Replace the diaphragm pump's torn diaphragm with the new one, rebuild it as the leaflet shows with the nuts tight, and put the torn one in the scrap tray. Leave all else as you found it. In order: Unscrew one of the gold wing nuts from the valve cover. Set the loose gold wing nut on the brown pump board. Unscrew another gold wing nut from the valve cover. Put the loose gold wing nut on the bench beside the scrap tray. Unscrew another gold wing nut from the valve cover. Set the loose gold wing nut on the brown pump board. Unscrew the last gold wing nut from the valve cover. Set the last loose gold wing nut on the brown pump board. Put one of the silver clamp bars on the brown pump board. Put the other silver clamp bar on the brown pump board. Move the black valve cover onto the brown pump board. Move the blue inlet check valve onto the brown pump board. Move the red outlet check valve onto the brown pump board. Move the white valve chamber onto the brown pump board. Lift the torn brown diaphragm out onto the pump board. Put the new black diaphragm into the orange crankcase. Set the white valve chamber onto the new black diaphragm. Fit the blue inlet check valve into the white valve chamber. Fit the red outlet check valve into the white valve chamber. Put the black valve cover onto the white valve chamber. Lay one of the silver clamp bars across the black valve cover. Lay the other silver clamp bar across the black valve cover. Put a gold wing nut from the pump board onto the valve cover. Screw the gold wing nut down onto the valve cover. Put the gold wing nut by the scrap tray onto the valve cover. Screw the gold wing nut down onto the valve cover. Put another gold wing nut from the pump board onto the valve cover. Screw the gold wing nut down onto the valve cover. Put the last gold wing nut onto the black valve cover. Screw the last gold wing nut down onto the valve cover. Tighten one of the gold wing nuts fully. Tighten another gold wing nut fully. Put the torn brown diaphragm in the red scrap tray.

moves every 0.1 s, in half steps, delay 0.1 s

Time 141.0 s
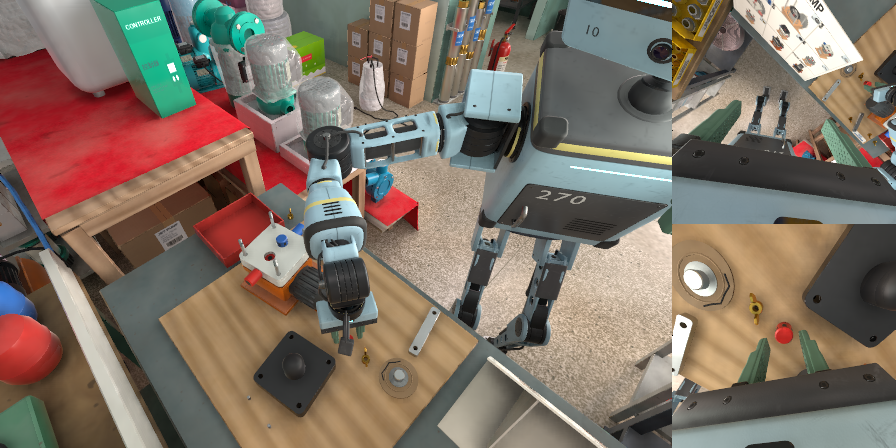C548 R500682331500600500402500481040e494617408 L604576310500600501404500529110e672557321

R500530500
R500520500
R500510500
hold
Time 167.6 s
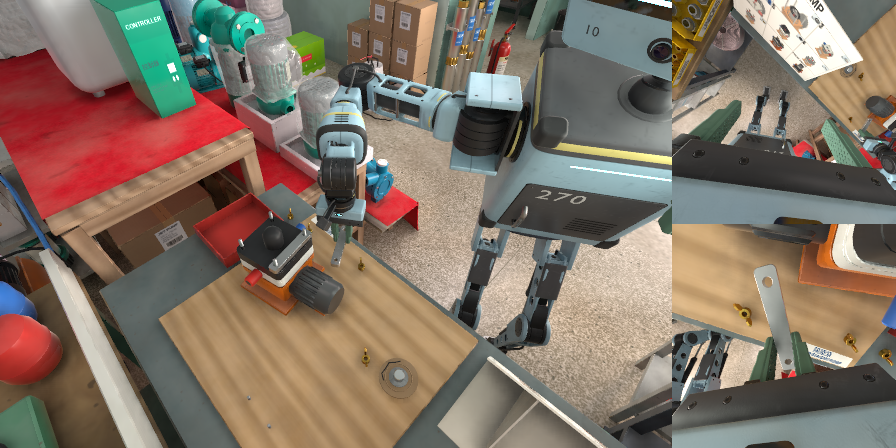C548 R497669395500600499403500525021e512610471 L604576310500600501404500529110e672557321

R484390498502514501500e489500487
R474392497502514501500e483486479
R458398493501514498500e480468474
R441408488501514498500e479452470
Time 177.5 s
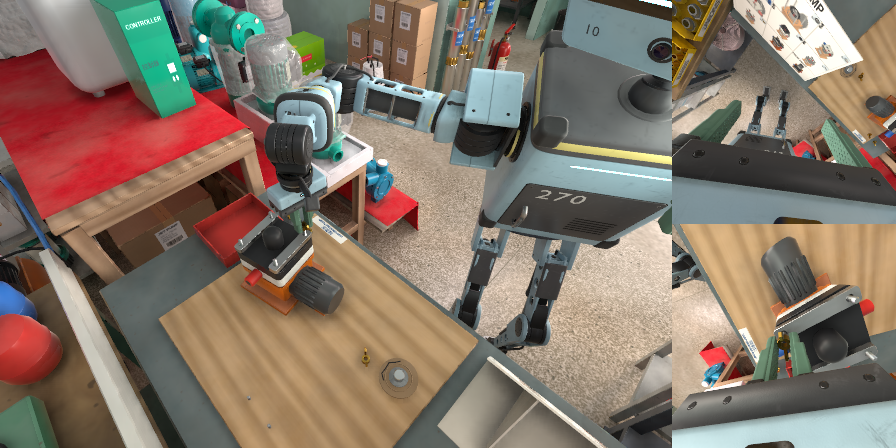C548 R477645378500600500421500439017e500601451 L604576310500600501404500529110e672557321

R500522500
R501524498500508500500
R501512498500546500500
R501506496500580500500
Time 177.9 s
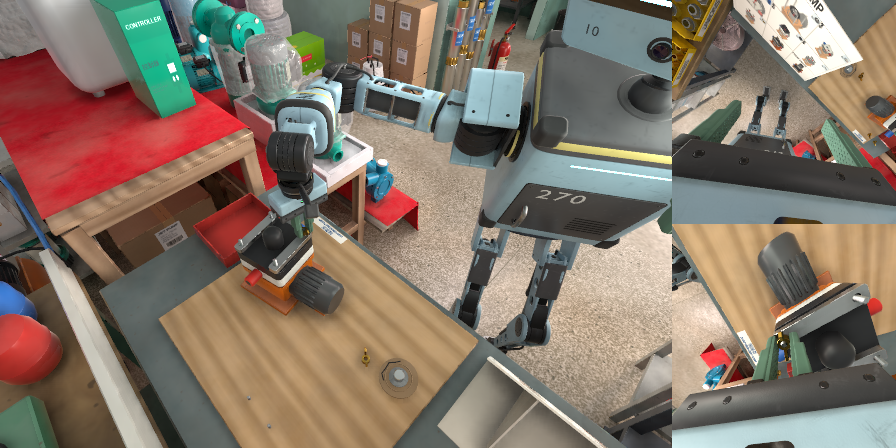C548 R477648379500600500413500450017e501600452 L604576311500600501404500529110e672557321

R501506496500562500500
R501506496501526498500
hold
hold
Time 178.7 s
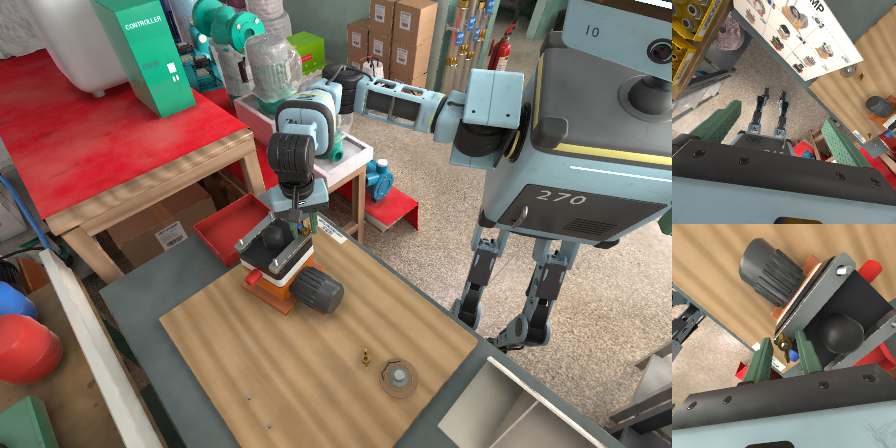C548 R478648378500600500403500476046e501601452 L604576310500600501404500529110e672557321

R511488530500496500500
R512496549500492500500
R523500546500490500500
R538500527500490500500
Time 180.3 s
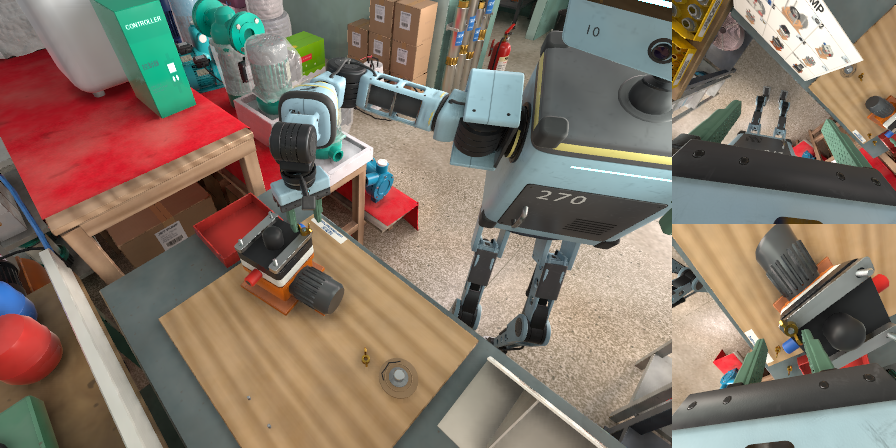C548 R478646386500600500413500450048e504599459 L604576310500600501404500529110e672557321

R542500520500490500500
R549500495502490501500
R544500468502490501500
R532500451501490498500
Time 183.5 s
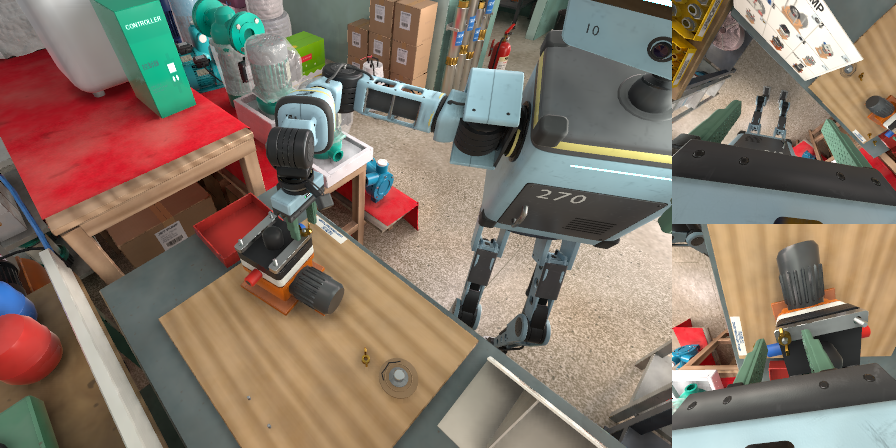C548 R477646379500600500442500418048e501601452 L604576311500600501404500529110e672557321

hold
R501500498
hold
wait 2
R497470505500506500500
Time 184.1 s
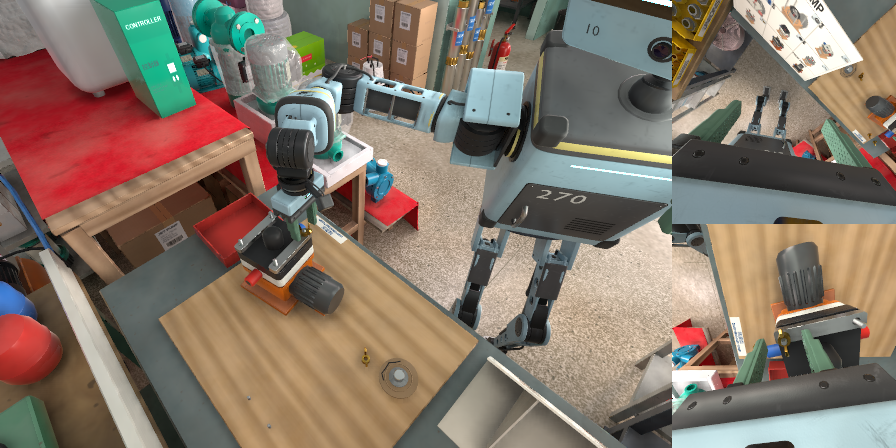C548 R477646378500600500442500418048e500601452 L604576310500600501404500529110e672557321

R493440517500514500488
R484442545500522500500
R473466576500526500500
R466490596500528500500e539484564
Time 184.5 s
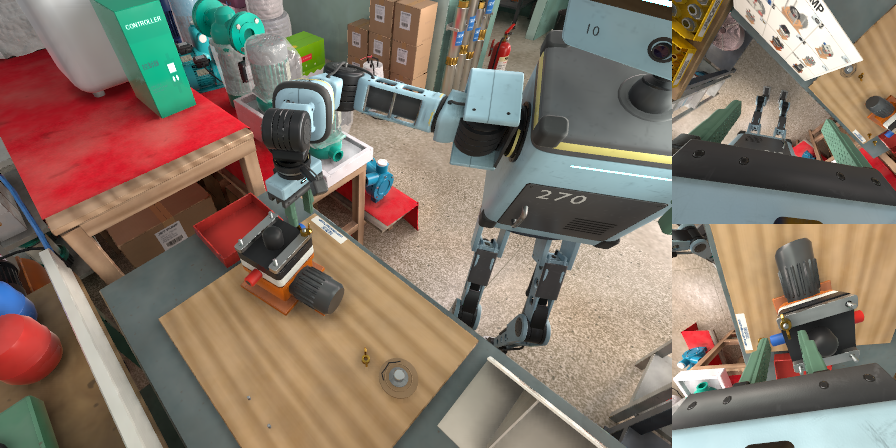C548 R475637385500600500433500426036e503598457 L604576310500600501404500529110e672557321

R464510602500528500500e542488565
R465526600500530500500e543492561
R465536598500530500500
R469550593501528498500
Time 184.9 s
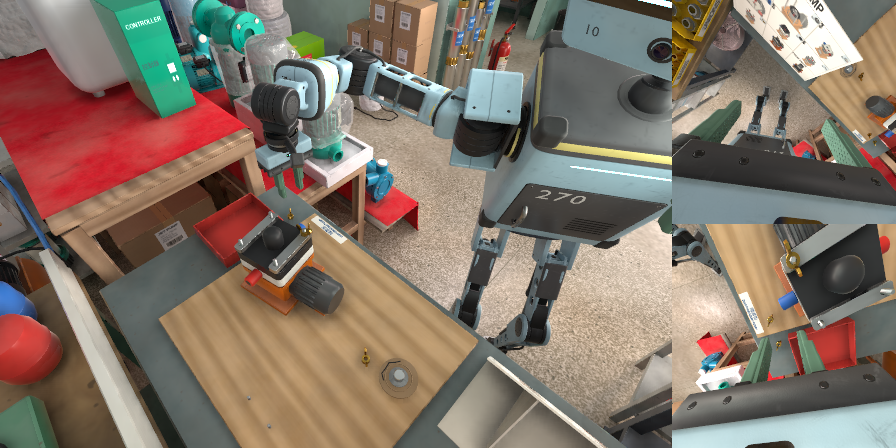C548 R467639407500600500419499442036e513596471 L604576310500600501404500529110e672557321

R470560587500528500500
R473574576500530500500
R476584564500530500500
R481594549502528501500e509518513
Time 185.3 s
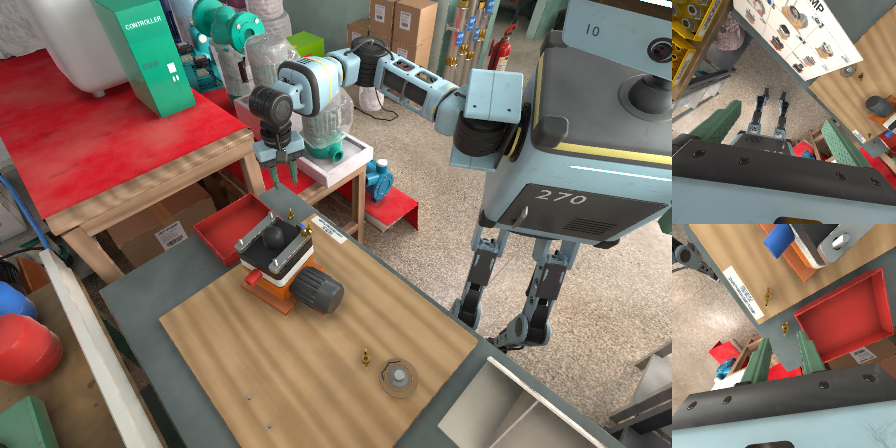C548 R461653425500600499408500461036e519597477 L604576310500600501404500529110e672557321

R486602538502528501500e501524504
R492606523500530500500
R496600514500530500500
R498578506500528500500
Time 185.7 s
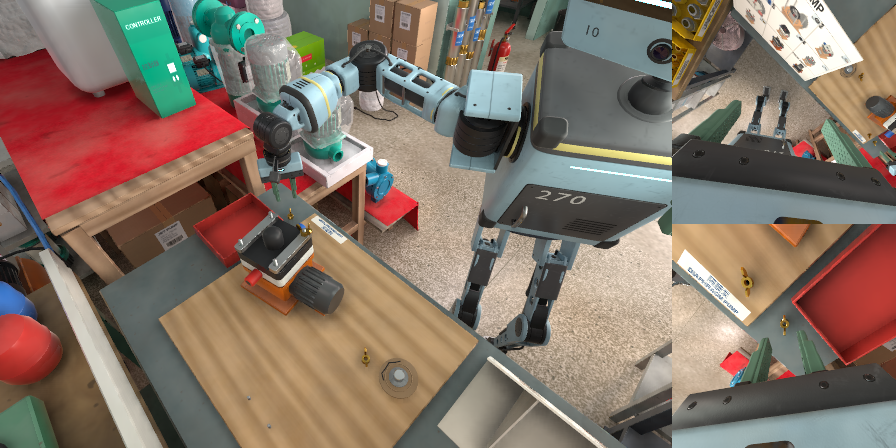C548 R459675432500600500402500481036e518601477 L604576310500600501404500529110e672557321

R499554502500526500500
R500528500500516500500
hold
hold
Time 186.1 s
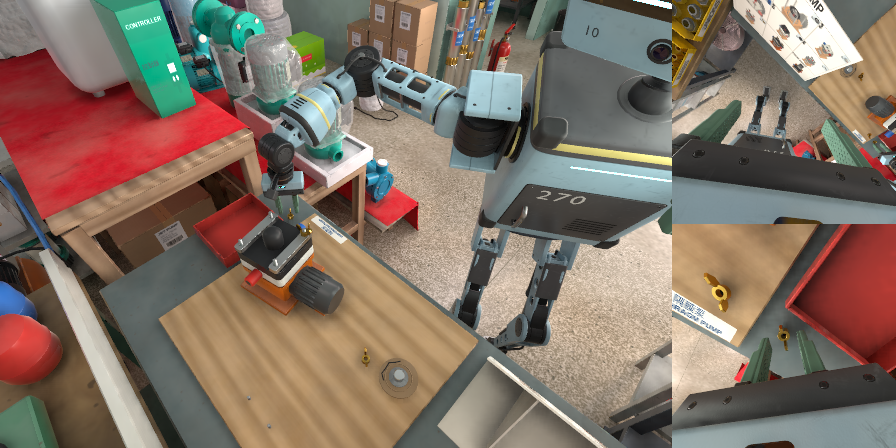C548 R458685433500600500400500496036e516602475 L604576310500600501404500529110e672557321

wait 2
R499500502
hold
R499500502
hold
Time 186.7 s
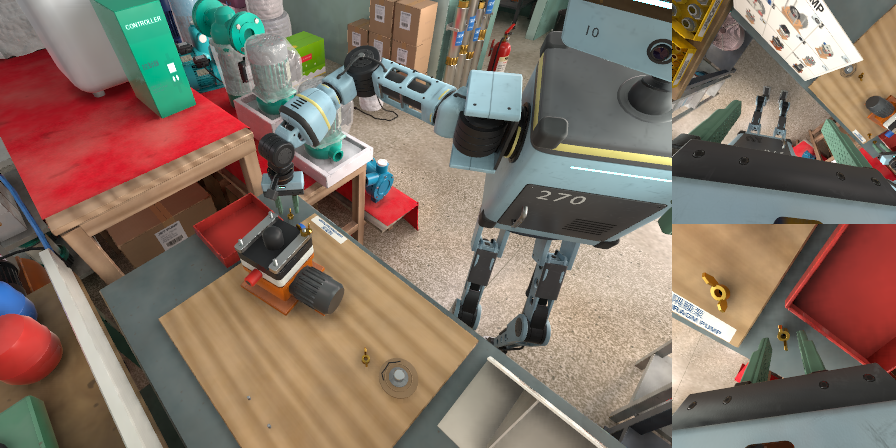C548 R458685433500600500400500496036e517602475 L604576310500600501404500529110e672557321

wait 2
R502518501
R502536501
R500538500e495514497
R500526500499498502500
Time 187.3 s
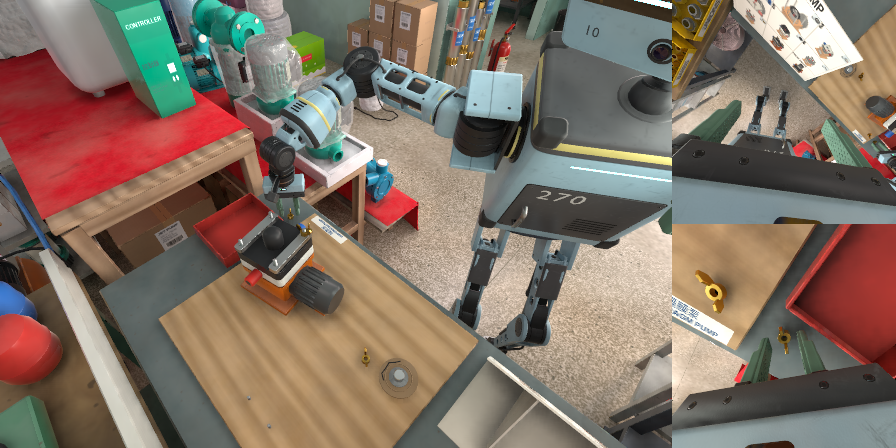C548 R459690434500600500400500496036e515604475 L604576310500600501404500529110e672557321

R500512500
hold
hold
R502502501501500498464
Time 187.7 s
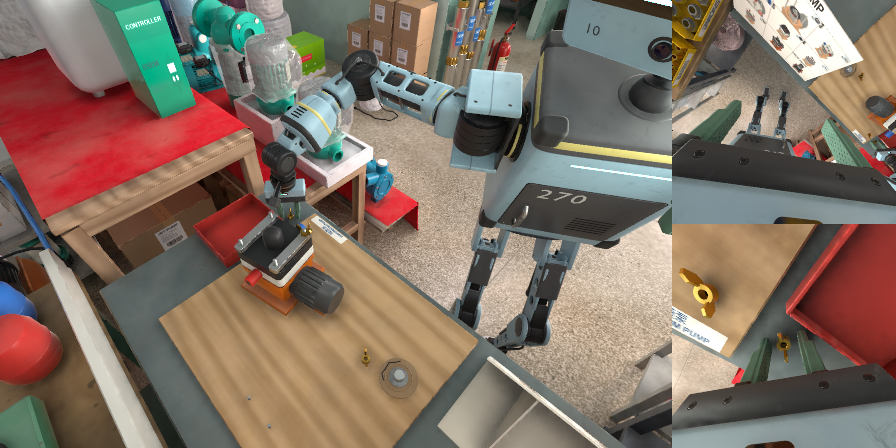C548 R459692433499600500400499495036e515605475 L604576310500600501404500529110e672557321

hold
hold
hold
hold
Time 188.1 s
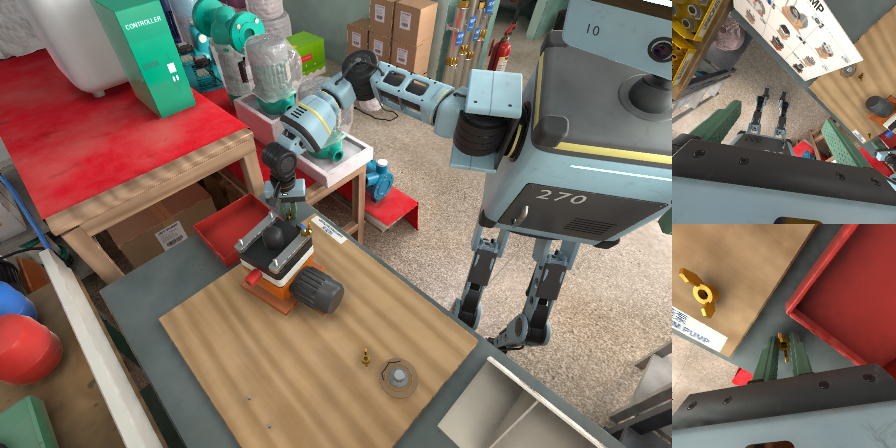C548 R459692434499600500400499495017e515605475 L604576310500600501404500529110e672557321

hold
R500478500500496500500
R501448498500490500500
R500422494500486500500
R497408489500484500500
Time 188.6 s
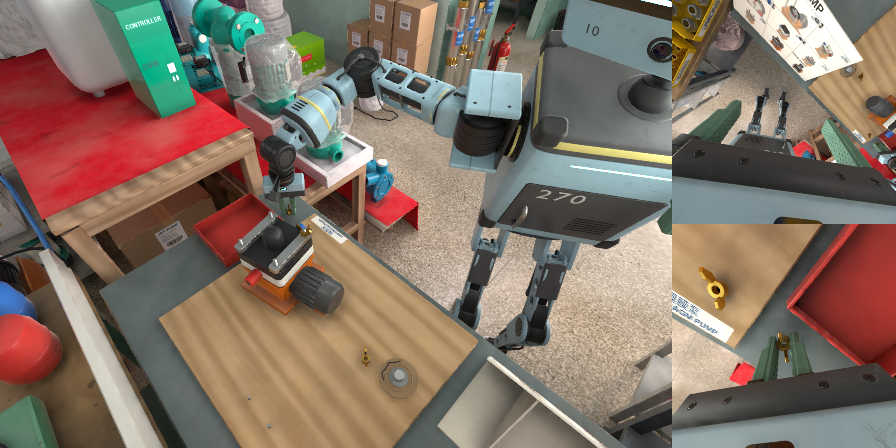C548 R459683433499600500401499489017e517602476 L604576310500600501404500529110e672557321

R495402482500484500500e505486503
R491402471501482498500e497492495
R488408460501482498500
R486412451500482500500
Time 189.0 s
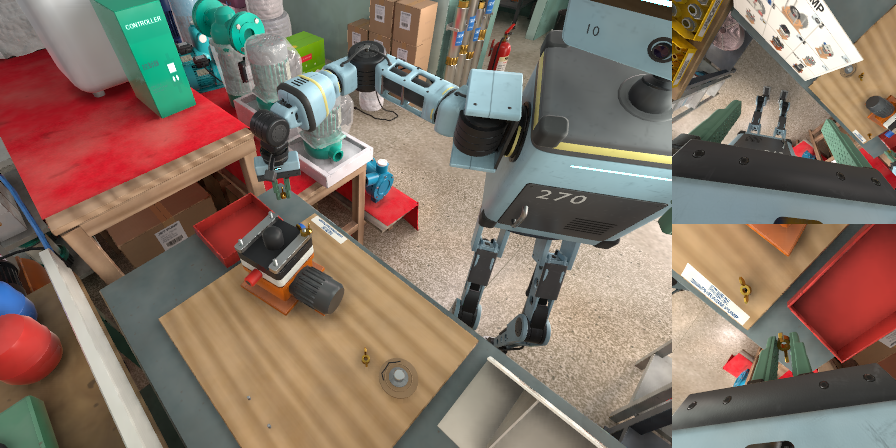C548 R457662427500600500403500477017e517599475 L604576310500600501404500529110e672557321

R483418440500484500500
R481426431500484500500
R480438422500482500500
R477448415500482500500
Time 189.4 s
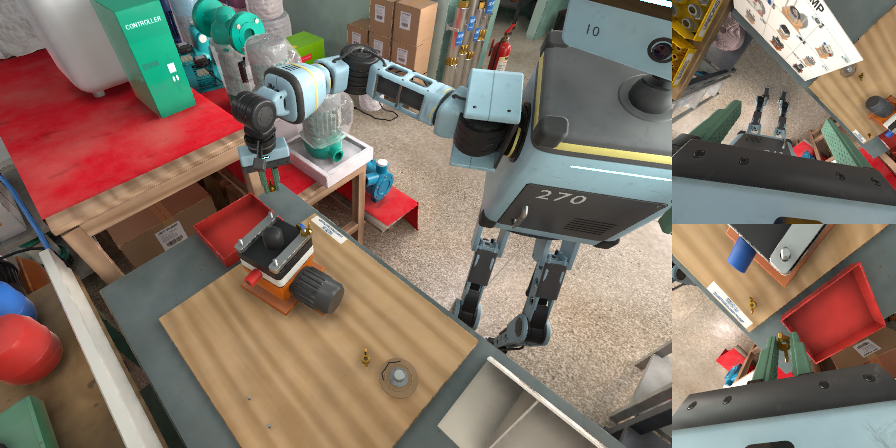C548 R453646412500600500407500464017e509598466 L604576310500600501404500529110e672557321

R475458410501484502500
R474468406501484502500
R475478402499482502500
R473488401499482502500
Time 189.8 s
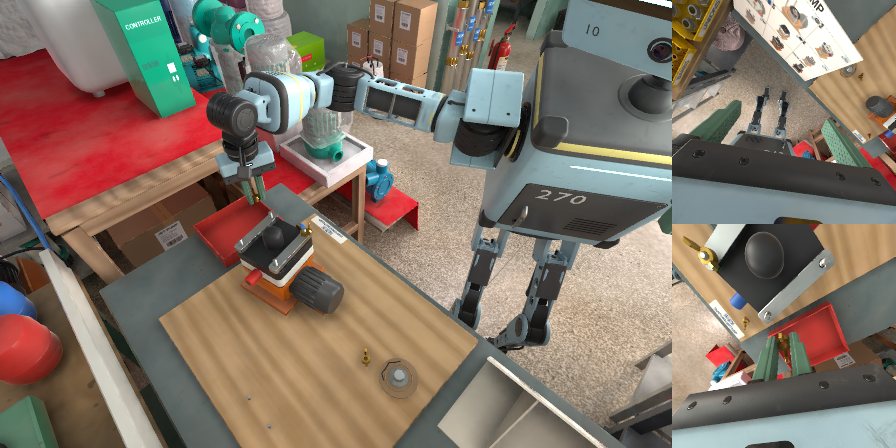C548 R448639392500600500412500453017e499602447 L604576310500600501404500529110e672557321

R474498406499484502500
R478508413500484500500
R482516435500484500500
R488520460499484502500
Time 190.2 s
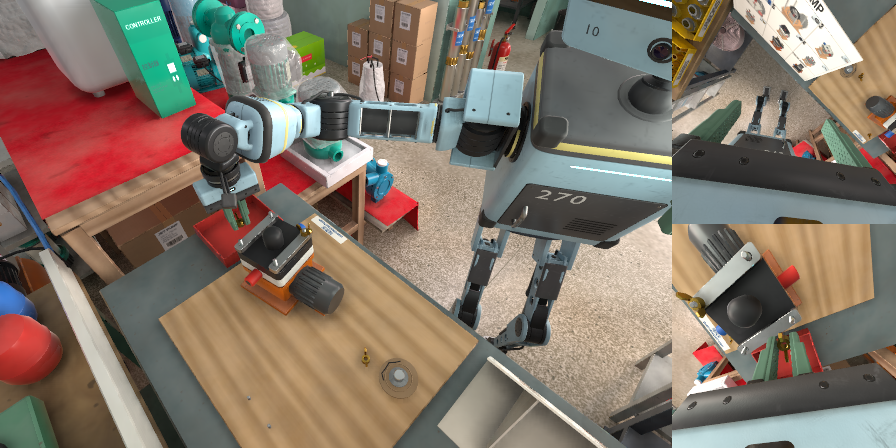C548 R443640374501600500418501442017e493609428 L604576310500600501404500529110e672557321

R495514482499490502500
hold
hold
hold
R499508504
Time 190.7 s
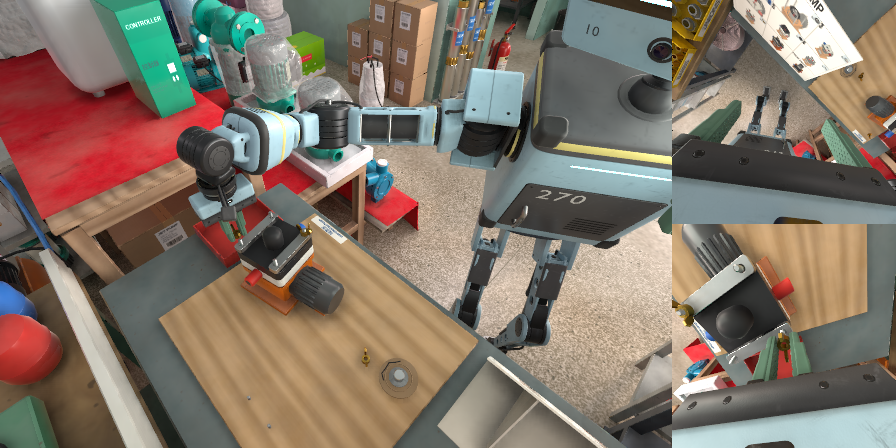C548 R442642372500600500421500439017e493610426 L604576310500600501404500529110e672557321

R497516505
R498520506
R499520504
R500522500
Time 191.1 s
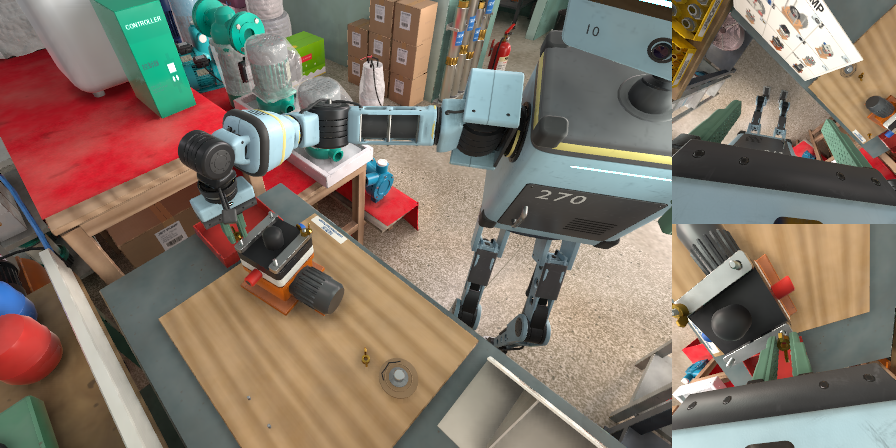C548 R442646373500600500421500439017e493610427 L604576310500600501404500529110e672557321

R501520498500508500500
R501522498501546498500
R501520498501580498500
R499514498502562499500
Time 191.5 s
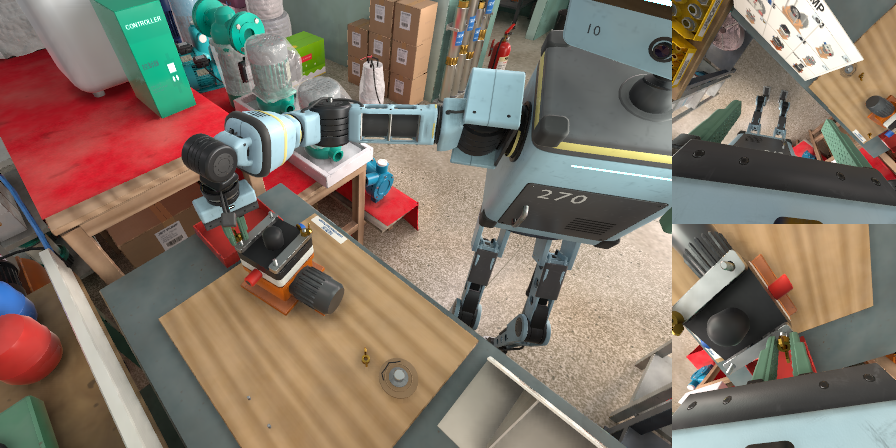C548 R442647373500600499409500458017e493610428 L605576310500600501404500529110e672557321

hold
hold
hold
R498502501507500504500
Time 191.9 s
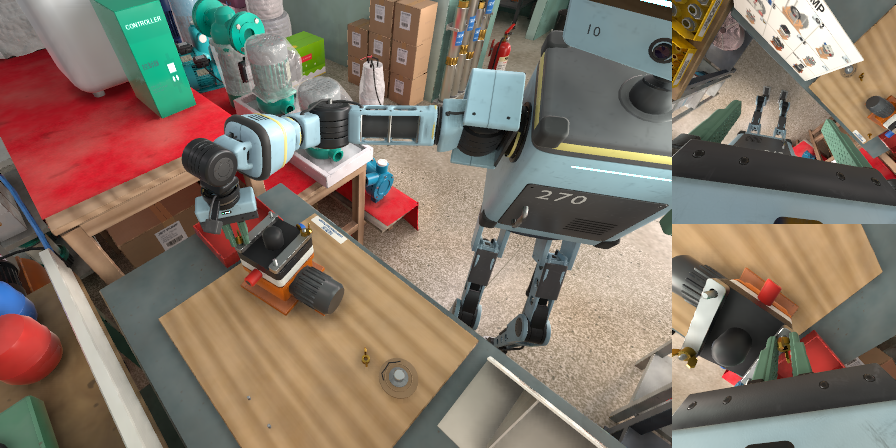C548 R442648373501600500403501475017e493610428 L605576310500600501404500529110e672557321

R498500499515500506500
R498498501521500506500
R498498501523500506500e498504468
R498498501525500507500
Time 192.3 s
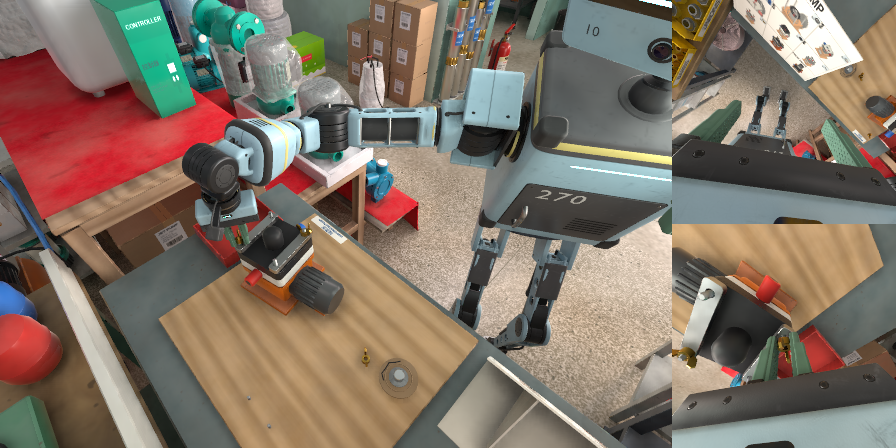C548 R442648373497599512403500475017e493612422 L604576310500600501404500529110e672557321

R498500501525500507500
R497502503523500506500
R497502503517500507500e499496481
R498502501509500505500
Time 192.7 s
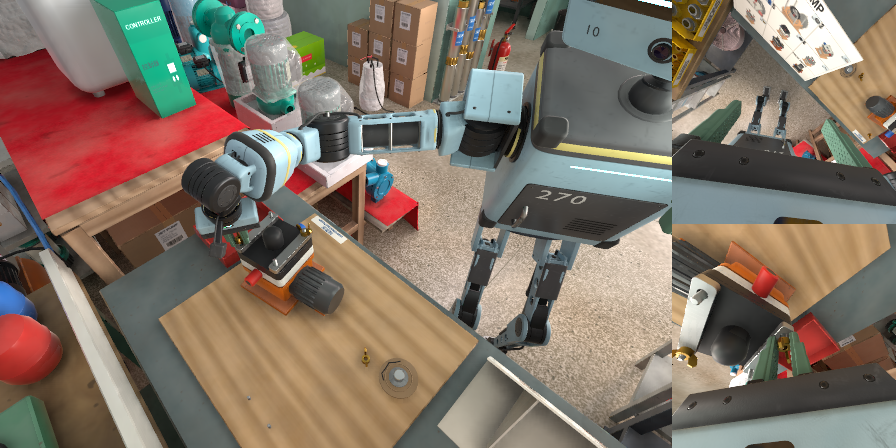C548 R442648373493596529403501475017e493612416 L604576310500600501404500529110e672557321

R498500501
hold
hold
R498504501
R498508501
